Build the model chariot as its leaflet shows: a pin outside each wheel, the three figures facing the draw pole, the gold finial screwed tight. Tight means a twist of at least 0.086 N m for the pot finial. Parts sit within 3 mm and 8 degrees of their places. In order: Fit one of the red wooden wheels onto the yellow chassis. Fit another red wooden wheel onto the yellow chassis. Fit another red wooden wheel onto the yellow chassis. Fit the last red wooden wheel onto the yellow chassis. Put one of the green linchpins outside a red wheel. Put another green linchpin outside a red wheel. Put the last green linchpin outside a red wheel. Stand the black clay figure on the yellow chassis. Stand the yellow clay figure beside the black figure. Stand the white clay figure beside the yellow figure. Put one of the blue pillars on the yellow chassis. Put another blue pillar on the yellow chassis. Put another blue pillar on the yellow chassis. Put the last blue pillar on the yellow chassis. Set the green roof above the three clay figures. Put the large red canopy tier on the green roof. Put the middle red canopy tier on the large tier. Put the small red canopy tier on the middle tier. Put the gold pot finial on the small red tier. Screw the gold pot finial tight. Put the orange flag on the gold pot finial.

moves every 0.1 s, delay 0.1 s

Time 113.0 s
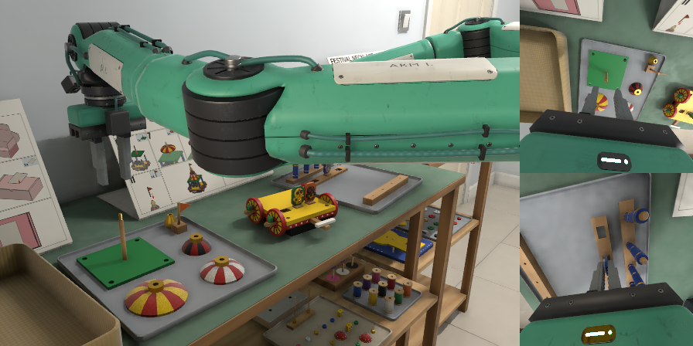C520 R548602549500600500424500565007e638522551 L440571441500600500575500566030e496527367

hold
R500485498
R499471495
R495462485500502500500
R490463473500503500500
R484471460500504500500
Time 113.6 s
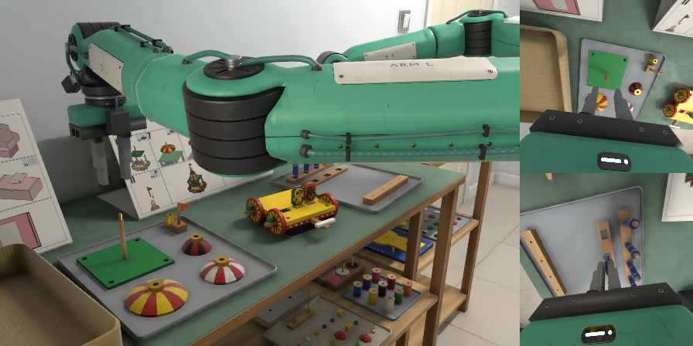C520 R545589543500600500426500567007e637517550 L440571441500600500575500566030e496527367

R480481452500504500500
R478488449500505500500e466491484
R479489449500505500500
R480489449500505500500
R480490449500505500500
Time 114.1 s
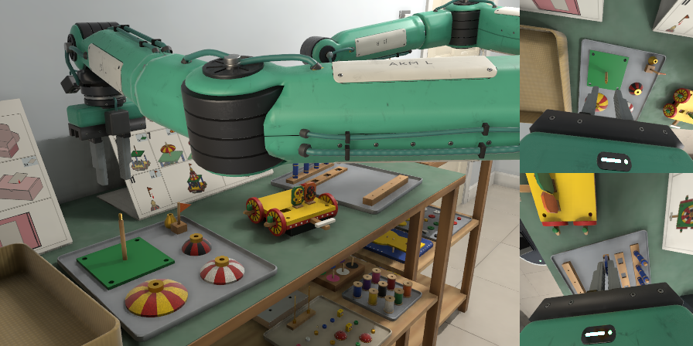C520 R535582520500600500431500572007e625512545 L440571441500600500575500566030e496527367

R479490449500505500500
R479490449499505500500
R479490450499505501500
R480490450500505501500
R481494452500504500500
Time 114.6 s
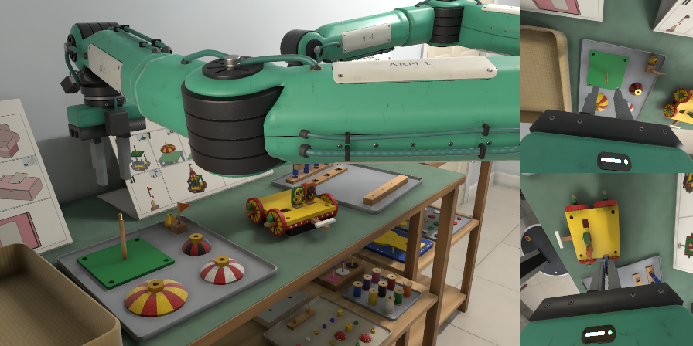C520 R522577494500600500438500579007e608510533 L440571441500600500575500566030e496527367

R482500455500504500500
R486512466500503500500
R492523478500502501500e485511484
R497526490
R500522497
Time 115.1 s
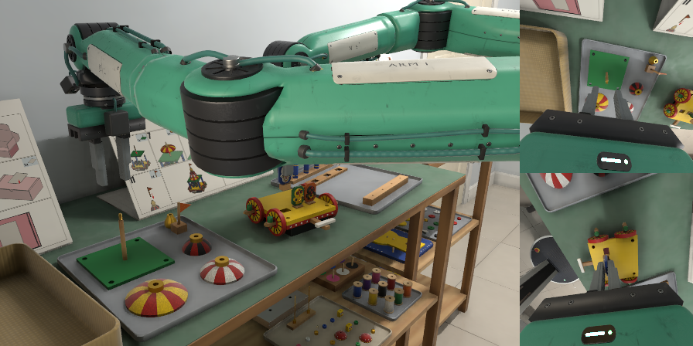C520 R514583476500600500443500582007e594512521 L440571441500600500575500566030e496527367

R501513499
hold
hold
hold
R502499501
hold
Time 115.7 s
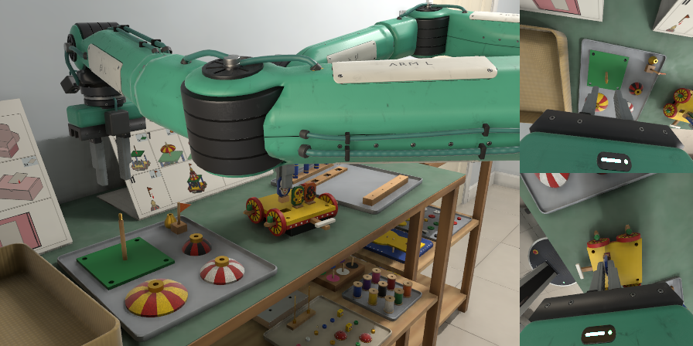C520 R514587475500600500443500582007e593515520 L440571441500600500575500566030e496527367

R502499501
R502499502
hold
hold
R502499500500501500500
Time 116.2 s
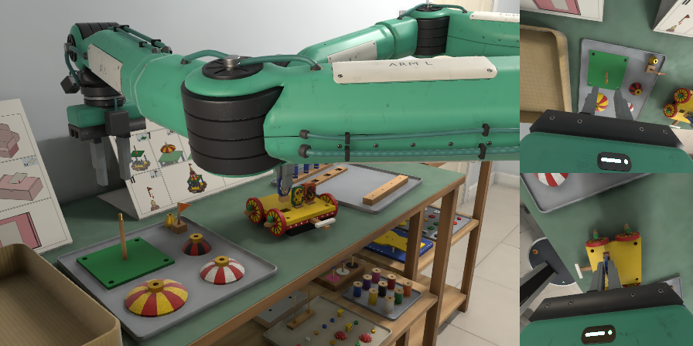C520 R514588476500600500443500582007e594515520 L440571441500600500575500566030e496527367

hold
hold
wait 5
R501499499
hold
hold
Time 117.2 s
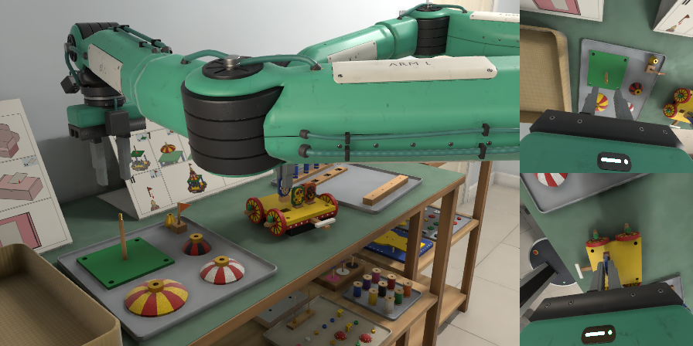C520 R514588476500600500443500582007e594515520 L440571441500600500575500566030e496527367

hold
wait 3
R502507501
R503515501
R503515501
R502510501
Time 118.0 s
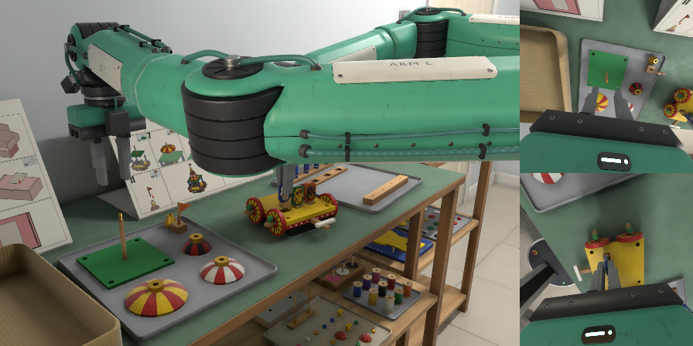C520 R514592476500600500443500582007e594516520 L440571441500600500575500566030e496527367

hold
R501501500
hold
hold
R501502500
R501505500
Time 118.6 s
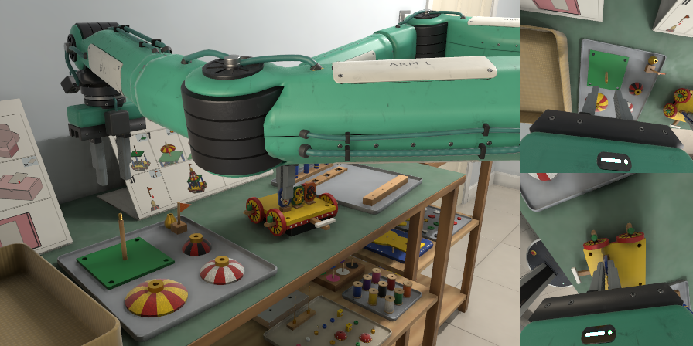C520 R514594476500600501443500582007e593518520 L440571441500600500575500566030e496527367

hold
hold
hold
R502500500499500500517
hold
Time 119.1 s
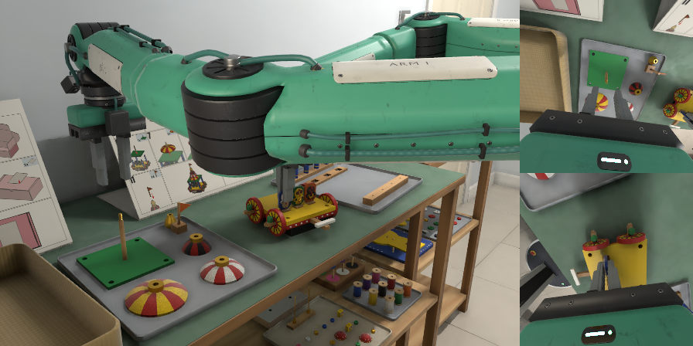C520 R514595476500600500443500582008e593519520 L440571441500600500575500566030e496527367

hold
hold
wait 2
R501486500
R501471501
R503459509
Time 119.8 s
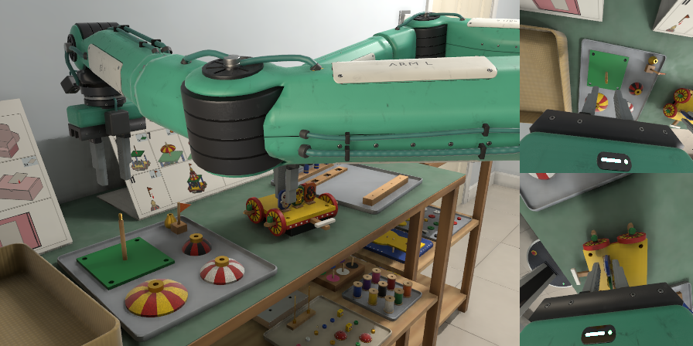C520 R514594476500600500443501582024e594518520 L440571441500600500575500566030e496527367

R505457520
R507467536
R509483547500500500505
R510493554
R510497553
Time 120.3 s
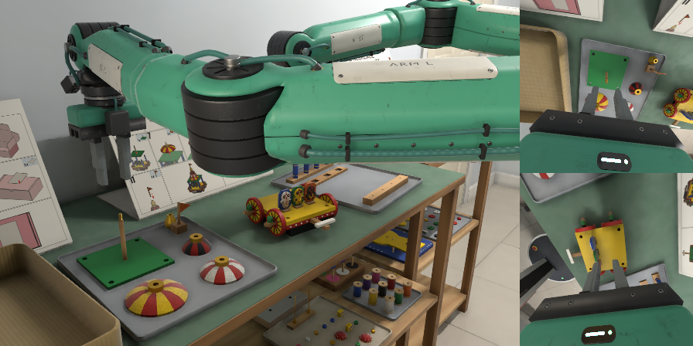C520 R517577493500600500443500582029e604510530 L440571441500600500575500566030e496527367

R510498553
R510498554501500500500
R509498554e515500512
R509499554
R510499554
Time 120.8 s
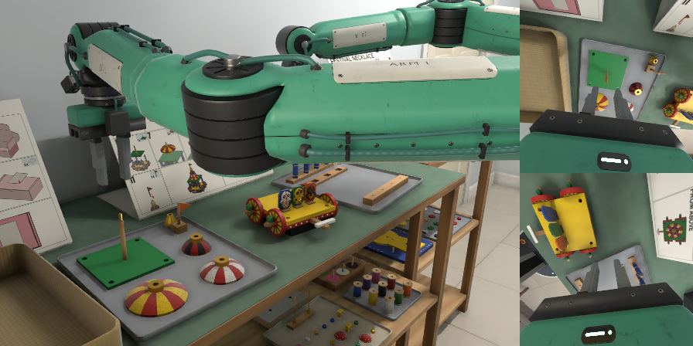C520 R522576521500600500443500582029e614510538 L440571441500600500575500566030e496527366

R510503551
R508512540
R506522529
R503525516
R502521507
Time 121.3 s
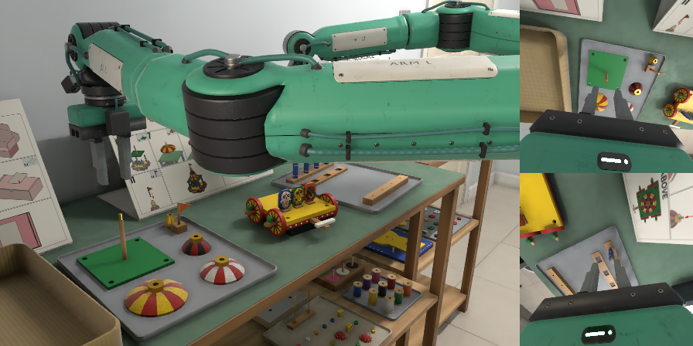C520 R526581541500600500443500582029e618514541 L440571441500600500575500566030e496527366

R501512502
hold
hold
hold
hold
hold
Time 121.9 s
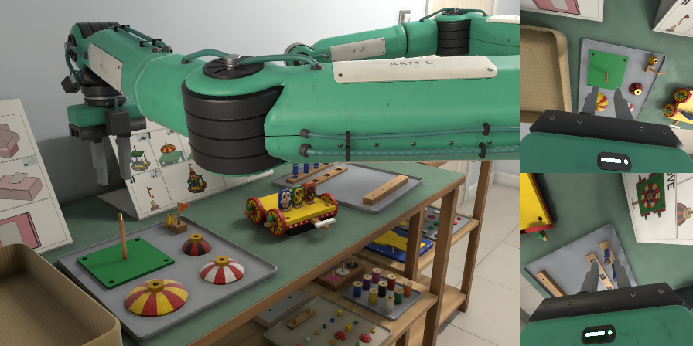C520 R526587543500600500443500582029e618517542 L440571441500600500575500566030e496527366

hold
R501508500
R501516500
R501519500
R500514500
R501508500
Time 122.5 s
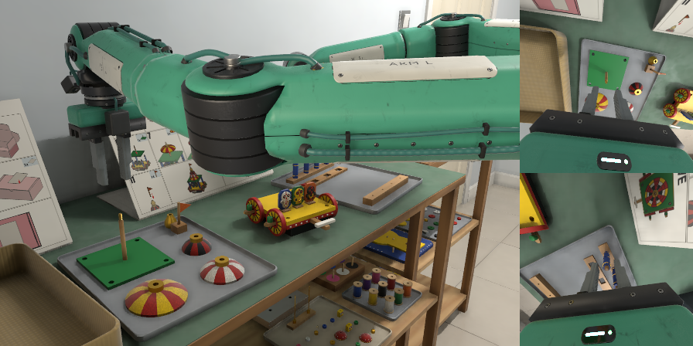C520 R526594543500600500443500582029e618520541 L440571441500600500575500566030e496527366

hold
hold
R501498499500500501471
hold
R501499500500500500500
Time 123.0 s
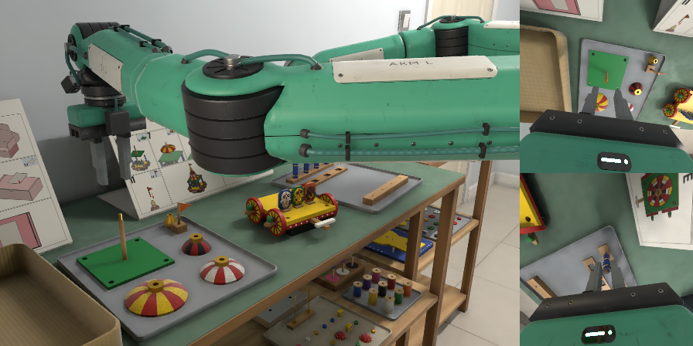C520 R526595543500600500443500582013e618521541 L440571441500600500575500566030e496527366

hold
hold
hold
R501485498
R501471494
R500461482
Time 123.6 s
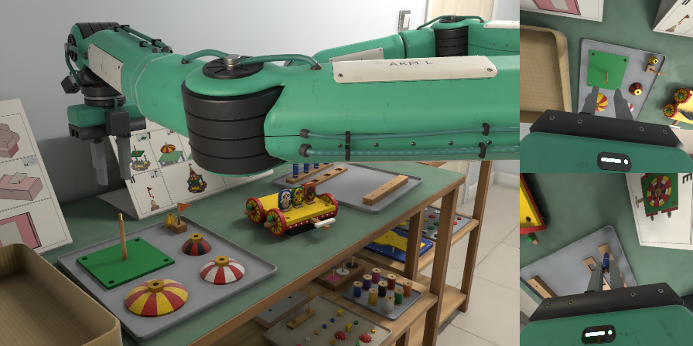C520 R526593543500600500443500582013e618521541 L440571441500600500575500566030e496527366

R498462468
R496471456
R494481448e485487488
R494488444
R494488445
